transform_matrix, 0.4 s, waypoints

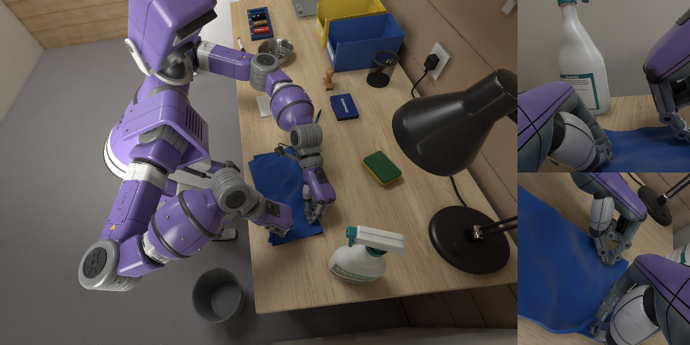R 327 -411 30, -15 -13 -98, 99 -9 -14, 0, tips 17 40 123, 19 55 124, 6 45 63, -10 43 56. L 428 -392 17, -27 -49 -82, -44 83 -35, 0, tips 14 -45 123, 16 -53 126, 7 -45 63, -10 -43 56. Camera 329 -630 672, -3 53 -85, 99 -10 -10
right matrix: 0.072 0.986 -0.151 0.327 0.987 -0.093 -0.131 -0.411 -0.143 -0.140 -0.980 0.030; gripper: 0.000; thumb: 0.017 0.040 0.123; index: 0.019 0.055 0.124; middle: 0.006 0.045 0.063; ring: -0.010 0.043 0.056
left matrix: -0.854 -0.443 -0.275 0.428 -0.270 0.827 -0.494 -0.392 0.446 -0.347 -0.825 0.017; gripper: 0.000; thumb: 0.014 -0.045 0.123; index: 0.016 -0.053 0.126; middle: 0.007 -0.045 0.063; ring: -0.010 -0.043 0.056

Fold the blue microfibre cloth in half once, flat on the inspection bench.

right matrix: 0.076 0.990 -0.118 0.314 0.987 -0.091 -0.135 -0.416 -0.145 -0.106 -0.984 0.026; thumb: 0.018 0.054 0.117; index: 0.019 0.039 0.118; ring: -0.010 0.043 0.055
left matrix: -0.855 -0.442 -0.273 0.428 -0.273 0.829 -0.488 -0.392 0.442 -0.343 -0.829 0.011; thumb: 0.019 -0.074 0.107; index: 0.024 -0.021 0.107; ring: -0.010 -0.042 0.056
